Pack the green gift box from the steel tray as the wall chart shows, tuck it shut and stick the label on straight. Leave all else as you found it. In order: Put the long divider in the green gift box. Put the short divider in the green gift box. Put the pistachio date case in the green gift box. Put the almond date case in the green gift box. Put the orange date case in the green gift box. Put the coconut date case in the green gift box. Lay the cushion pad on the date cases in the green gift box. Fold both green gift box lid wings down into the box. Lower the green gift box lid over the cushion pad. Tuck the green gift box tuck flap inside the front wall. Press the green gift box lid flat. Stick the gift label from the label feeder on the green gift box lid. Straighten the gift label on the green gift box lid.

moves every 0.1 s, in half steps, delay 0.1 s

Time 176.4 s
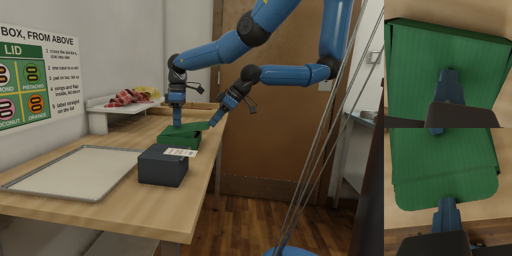C514 R516548476443582508515500599000e628491488 L484551481500600500515500599000e539468428

R493504501
R493504501
R494504502
R494502502
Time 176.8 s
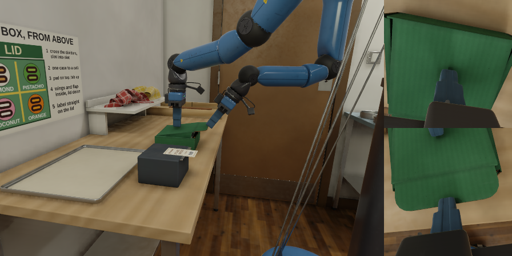C514 R515549476443582508515500599000e626491488 L484551481500600500515500599000e539468428

hold
R497500500
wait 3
L500498500
Re499512498 Le502516496
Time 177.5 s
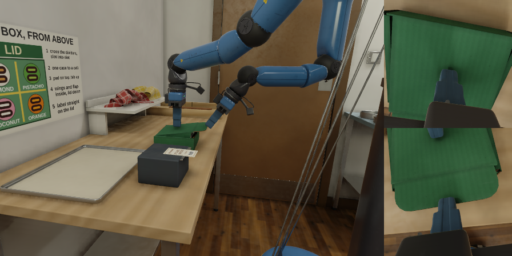C514 R514549477443582508515500599000e625491488 L484551481500600500515500599000e539468428

R499498498e500522500 Le505530493
Re500530500 Le507538492
Re500532500 Le505540493
Re500536500 Le505542493
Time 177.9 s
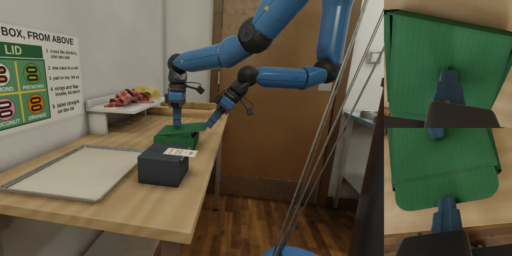C514 R514549476443582508515500599000e625496488 L484551481500600500515500599000e541473427

Re500538500 Le503544495
Re497538500 Le503542495
R498500501e497534500 Le502536499
R498502501e497528500 L500500500e502530499
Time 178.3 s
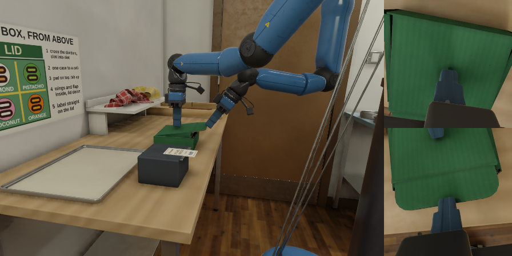C514 R514549476443582508515500599000e626504488 L484551481500600500515500599000e542483426

Re497522500 Le500522500
L500502500
Re497508500 Le498506501
L500500500
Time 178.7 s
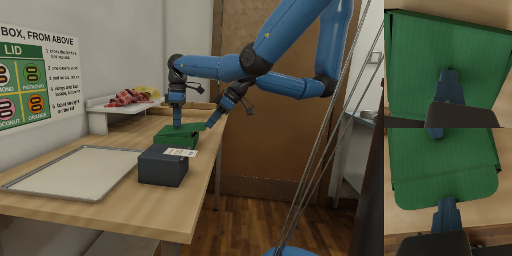C514 R514549477443582508515500599000e625508488 L484551481500600500515500599000e542488426

hold
hold
hold
L483500504501500504500
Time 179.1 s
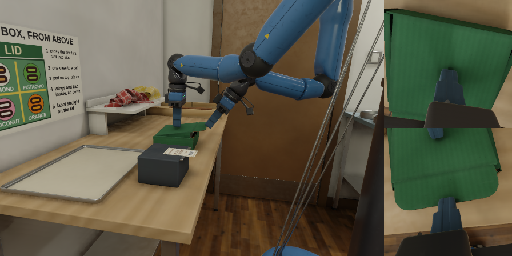C514 R514549477443582508515500599000e625509488 L484551481500600500515500599000e542489426

L462500507503500510500
L447500507503500516500
L439504508502500519500
L434504510505500522500
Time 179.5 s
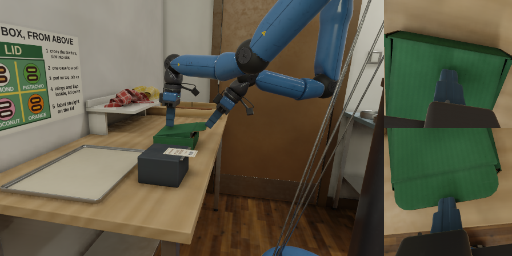C514 R514549477443582508515500599000e625509488 L475552482491600501515500599000e540486427

L434506510503500523500
L449514507502500519500
L471526505503500513500
L487536503
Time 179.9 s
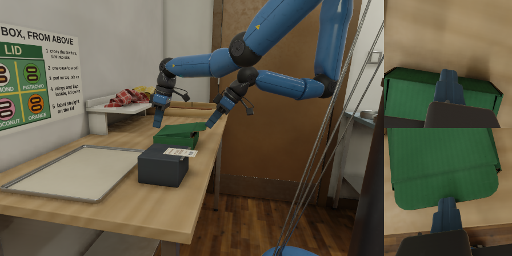C514 R514550477443582508515500599000e625509488 L463554484477597503515500599000e535482430

L496536501
L500522500
hold
hold
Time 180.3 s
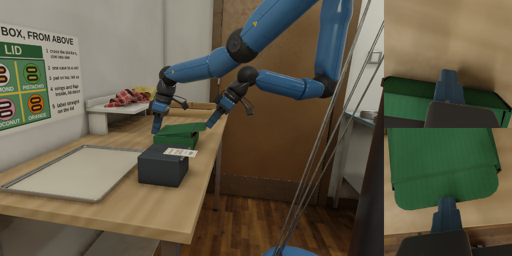C514 R514550477443582508515500599000e625509488 L462561484475597504515500599000e533479431

hold
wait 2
L503500500
hold
L504500499
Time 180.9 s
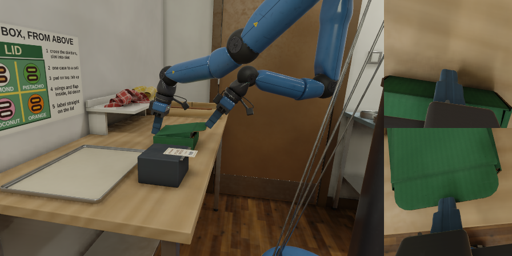C514 R514550477443582508515500599000e625509488 L462560484475597504515500599000e534479431

hold
hold
L503500500
hold
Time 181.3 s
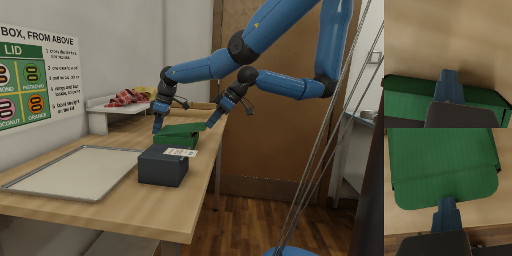C514 R514550477443582508515500599000e625509488 L463560484475597504515500599000e534480431

L504500499
L500500500
hold
hold
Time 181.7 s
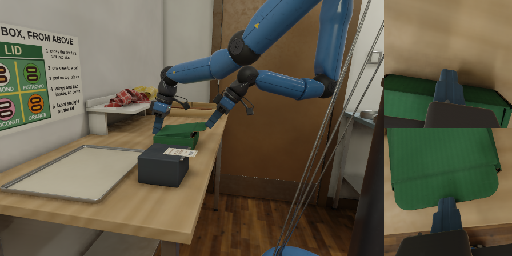C514 R514550477443582508515500599000e625509488 L463561484475597504515500599000e535481431

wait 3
R500502500500500503500
R500506500501500507500
R498510501502502509500
R498510501503502510500
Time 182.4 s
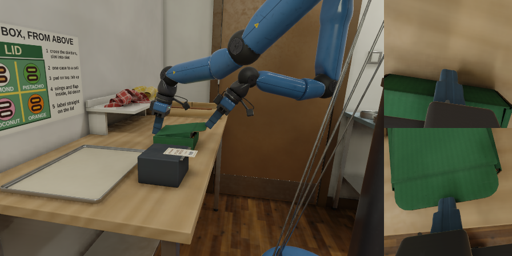C514 R514550477441580509515500599000e627509488 L463560484475597504515500599000e534480431

R498510501503500513500
R497510500501500514500 L502500499
R497508500502500519500 L502500499
R496506501504500520500
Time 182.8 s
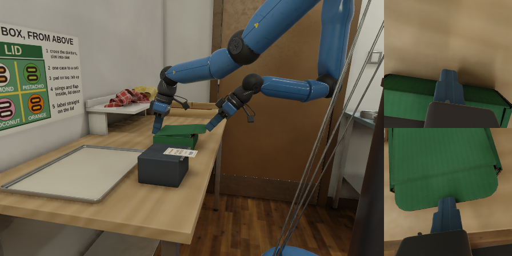C514 R514552477434574510516500599000e630509489 L463560484475597504515500599000e534480431

R496506501504500525500
R496504501505500529500 L503500500
R496502501505500532500
R494500502505500532500
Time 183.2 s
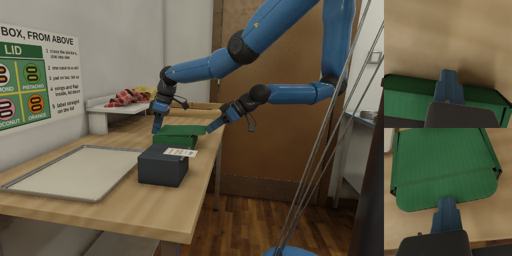C514 R513554477421560513516499599000e636508491 L462560484475597504515500599000e534480431

R493500501505500532500
R493498501504500530500 L507502499
R493498501504500530500 L509502498
R493498501504500527500 L510504497
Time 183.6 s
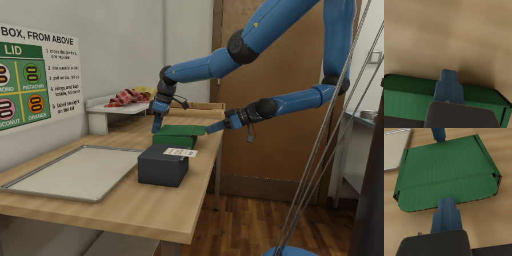C514 R513554477409539514515500599000e639507492 L462560484475597504515500599000e534480431

R493498498502500519500
hold
hold
hold
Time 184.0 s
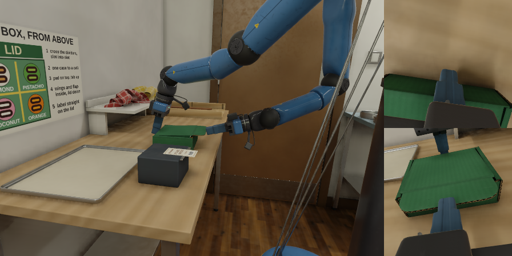C514 R513554477405526514515500599000e638507493 L462560484474597504515500599000e534481430

R491498502
R493502503
R493506503
R493508503
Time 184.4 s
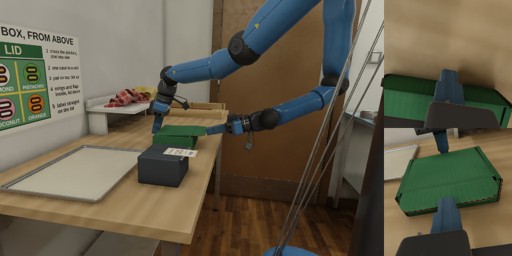C514 R513555477405526514515500599000e638507493 L462560484474597504515500599000e535481430

R491508502
R491508502
R491508502
R490508503
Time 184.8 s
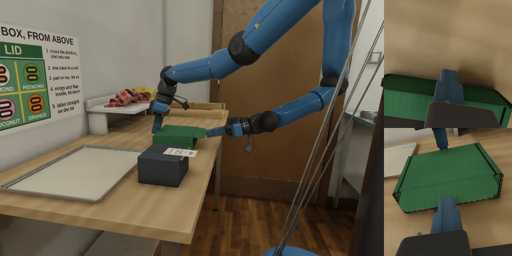C514 R513557477405526514515500599000e637508492 L462560484474597504515500599000e535481430

R490506503
R490506503
R490508503
R490510503
